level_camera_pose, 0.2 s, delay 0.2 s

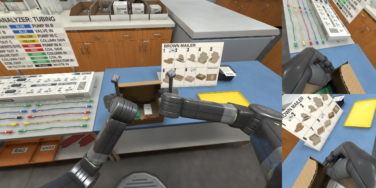R 104 428 409, -45 55 70, 89 28 35, 0, tips 16 37 124, 23 51 126, 4 53 125, -13 51 122, -28 49 109. L -109 427 380, 25 55 80, 95 -28 -10, 0, tips 15 -38 124, 22 -52 125, 4 -54 124, -12 -52 120, -28 -51 110. Base. Head -3 46. Camera 1397, 0 74 67, 100 0 0
R526607352455555570589528535000t500500500i500500500m500500500r500500500l500500500 L473607345525555580595472490000t500500500i500500500m500500500r500500500l500500500 B500500500 E500500

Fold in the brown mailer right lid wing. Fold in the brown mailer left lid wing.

R526609350453549574588527539000t502521492i497487495m500497499r500498499l500499500 L474609343526548584595473486000t502482493i499508497m500504498r500502499 E499500
